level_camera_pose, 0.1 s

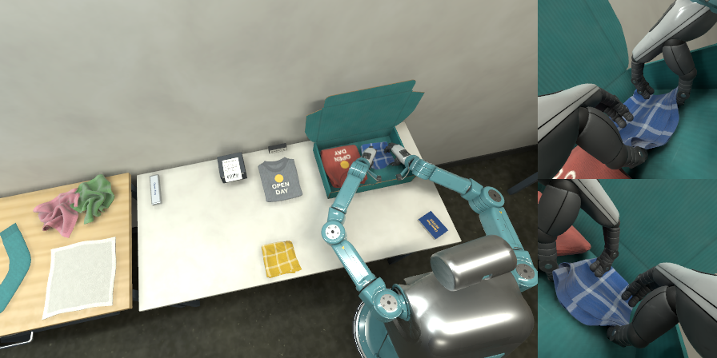R 505 1313 717, -13 95 28, -28 -30 91, 44, tips 15 17 124, 21 77 125, 4 76 125. L 417 1312 701, 32 93 20, -31 30 -90, 44, tips 15 -17 124, 21 -76 125, 4 -76 125. Base. Camera 1344, -5 90 42, 100 5 0
R626828429487595528472470591044t500500500i500500500m500500500 L604828425532593520469530410044t500500500i500500500m500500500 B500500500

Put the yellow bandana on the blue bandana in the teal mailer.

R626828429488595528472470591045 Li500500501
